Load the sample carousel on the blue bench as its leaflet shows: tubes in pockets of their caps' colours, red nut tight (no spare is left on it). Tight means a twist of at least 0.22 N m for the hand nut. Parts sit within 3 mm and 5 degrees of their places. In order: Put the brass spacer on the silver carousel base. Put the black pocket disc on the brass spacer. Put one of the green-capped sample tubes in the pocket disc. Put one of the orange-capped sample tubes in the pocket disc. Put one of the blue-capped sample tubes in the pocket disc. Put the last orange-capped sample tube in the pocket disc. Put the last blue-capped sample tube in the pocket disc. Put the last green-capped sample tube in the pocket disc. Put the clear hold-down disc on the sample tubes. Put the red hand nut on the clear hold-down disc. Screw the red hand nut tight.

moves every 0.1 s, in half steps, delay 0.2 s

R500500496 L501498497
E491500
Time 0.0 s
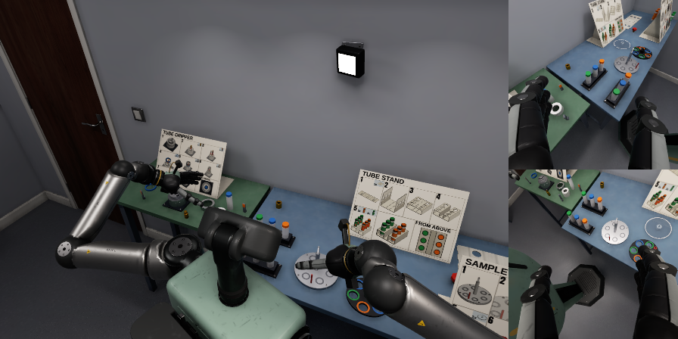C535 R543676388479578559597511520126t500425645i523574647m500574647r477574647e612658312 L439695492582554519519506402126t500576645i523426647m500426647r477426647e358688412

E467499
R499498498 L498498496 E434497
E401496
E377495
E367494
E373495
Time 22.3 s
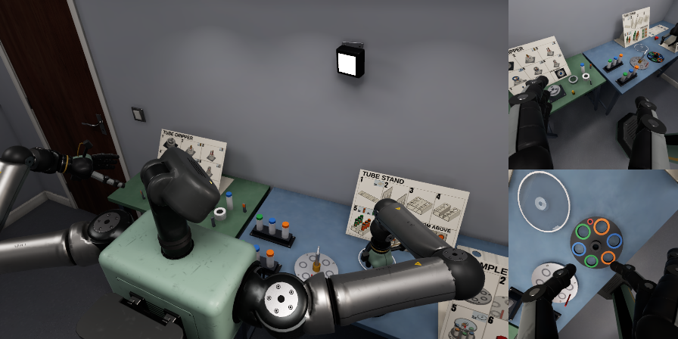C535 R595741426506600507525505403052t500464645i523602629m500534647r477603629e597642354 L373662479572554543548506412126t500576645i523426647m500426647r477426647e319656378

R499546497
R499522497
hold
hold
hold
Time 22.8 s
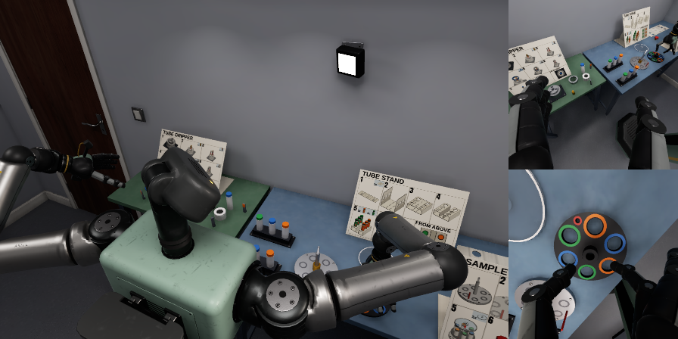C535 R596757426500600500517500402052t500464645i523602629m500534647r477603629e596648362 L373662479572554543548506412126t500576645i523426647m500426647r477426647e320656378

hold
hold
hold
R499500497
hold
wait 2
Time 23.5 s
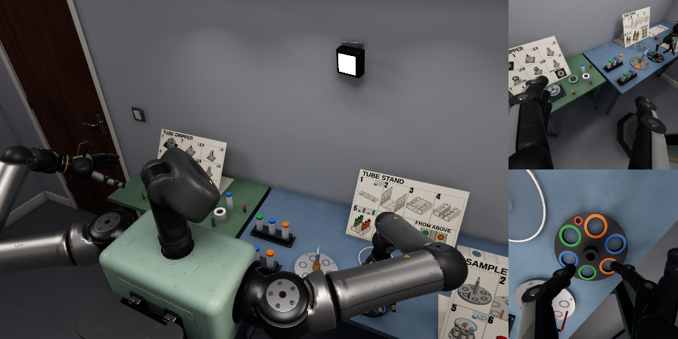C535 R596757426500600500518500402052t500464645i523602629m500534647r477603629e596648362 L373662479572554543548506412126t500576645i523426647m500426647r477426647e320656378

R499516502t500504500m500496500
R499536506t500505500m500495500
R500544504t500505500m500495500
R500540504t500505500m500494500
R500534500t500505500m500494500
R498524499t500505500m500494500
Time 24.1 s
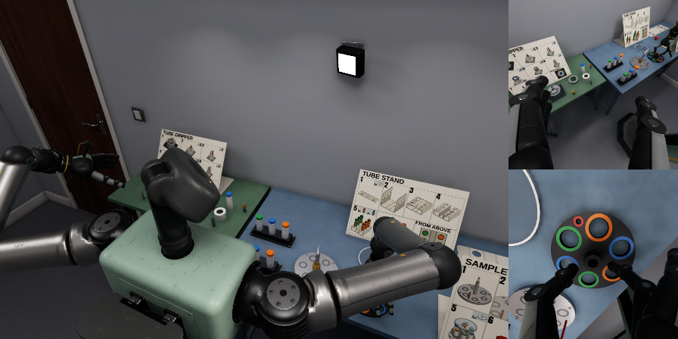C535 R596765427500600500517500402043t500468645i523602629m500529647r477603629e596651365 L373662479572554543548506412126t500576645i523426647m500426647r477426647e320656378

R499514497t500505500m500494500
Rt500505500m500494500
Rt500505500m500499500
Rt500505500
R499498497t500501500m500497499
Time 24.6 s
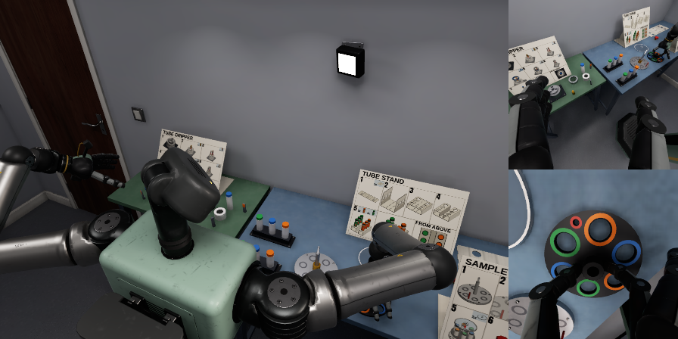C535 R596770428500600500518500402028t500475645i523602629m500521647r477603629e595654367 L373662479572554543548506412126t500576645i523426647m500426647r477426647e320656378

Rt500504498i500498502m500490497r500499501
Rt500507497i500495504m500485495r500496504
Rt500509497i500494505m500484495r500492506
Ri500494505m500487496r500493506
Ri500494505r500494505
R501504498498500499500i500493505m500488496r500493505
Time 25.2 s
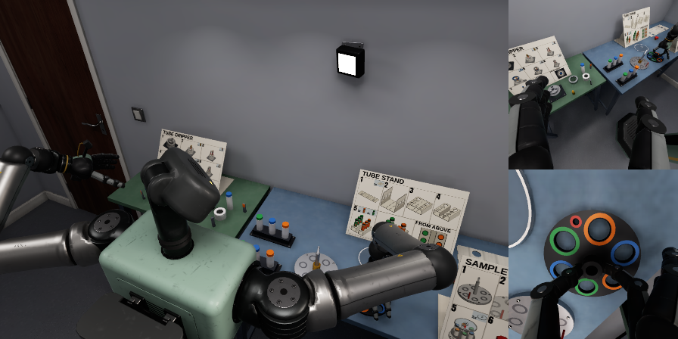C535 R596769428500600500518500402020t500478644i523598633m500516645r477597634e595654367 L373662479572554543548506412126t500576645i523426647m500426647r477426647e320656378

R501500498t500509498i500493504
R500482496i500493504
R499458497500502500500i500493504r500496503
R496432502502510501500t500509497i500493504m500487495r500495503
R493416505502522501500i500493504r500497502
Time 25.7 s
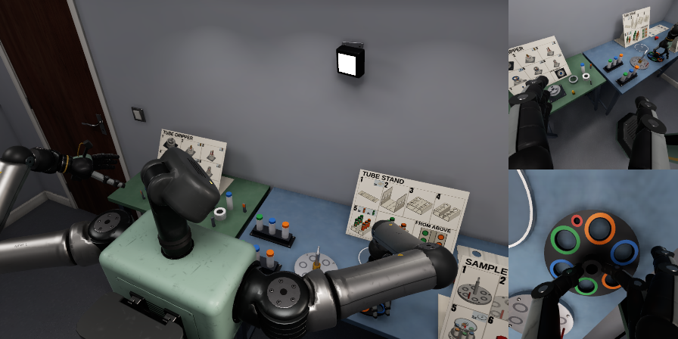C535 R596767427500600499518499402020t500478645i523587640m500516646r477589640e595653367 L373662479572554543548506412126t500576645i523426647m500426647r477426647e319656378

R488418509500544500500i500493503r500500499e499464493
R485424514500564500500r500500499
R483432518499572502500r500499501
R482434520499576502500r500495503
R480438523499576502500r500496502e494474515
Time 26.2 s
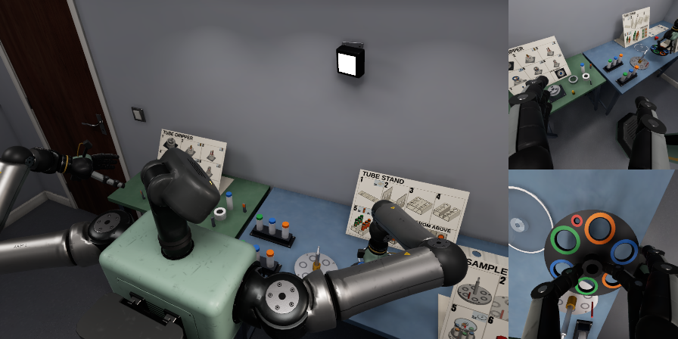C535 R593747430500600500480500402023t500477645i523578645m500518647r477585642e596645363 L373662479572554543548506412126t500576645i523426647m500426647r477426647e320656378

R476446523500574500500r500500499e490464522
R470454529500574500500t500510497r500500499e487466532
R467464534501574503500r500498501e484470537
R463474541501574503500r500495502e483482543
R460482546500576500500e479486550
